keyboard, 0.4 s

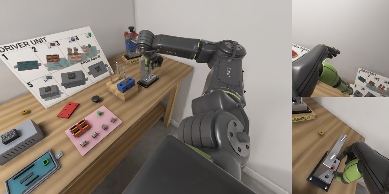R 26 350 574, -11 99 8, 58 0 81, 22, tips 15 21 124, 16 73 126, 6 43 72, -10 41 62, -22 40 56. L -412 -25 14, -9 41 91, 93 37 -8, 96, tips 15 12 123, 21 -106 124, 4 -106 125, -13 -107 122, -28 -104 102. Base. Head -50 45. Camera 441, 0 71 71, 100 0 0

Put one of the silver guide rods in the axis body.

R> d1 r7 s1 index -1 0 0 ring 0 -1 4 little 1 -1 3
